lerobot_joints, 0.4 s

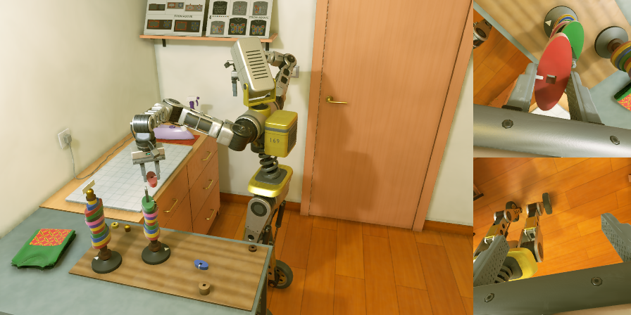R joints 1 118 36 120 -47 103 -136, 273 -297 1256, 0 0 -100, 0 -100 0, 110. L joints 114 15 73 89 67 100 23, 230 588 1205, -1 0 -100, 74 68 -1, 35. Torso joints 482. Base. Camera -535 1504 1894, 37 -80 -47, -91 -41 -2
{"right_j1.pos": 0.8, "right_j2.pos": 117.6, "right_j3.pos": 36.1, "right_j4.pos": 119.9, "right_j5.pos": -46.6, "right_j6.pos": 103.3, "right_j7.pos": -135.7, "right_grip.pos": 100, "left_j1.pos": 113.5, "left_j2.pos": 14.8, "left_j3.pos": 72.9, "left_j4.pos": 88.9, "left_j5.pos": 66.7, "left_j6.pos": 100.4, "left_j7.pos": 23.3, "left_grip.pos": 32, "t1.pos": 482.2, "forward.pos": 0.0, "left.pos": 0.0, "turn_left.pos": 0.0}

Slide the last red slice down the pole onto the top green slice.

{"right_j1.pos": 0.9, "right_j2.pos": 117.6, "right_j3.pos": 36.1, "right_j4.pos": 119.9, "right_j5.pos": -46.6, "right_j6.pos": 103.3, "right_j7.pos": -135.7, "right_grip.pos": 100, "left_j1.pos": 113.2, "left_j2.pos": 18.5, "left_j3.pos": 74.6, "left_j4.pos": 82.1, "left_j5.pos": 68.8, "left_j6.pos": 99.9, "left_j7.pos": 26.8, "left_grip.pos": 31, "t1.pos": 482.1, "forward.pos": 0.0, "left.pos": 0.0, "turn_left.pos": 0.0}
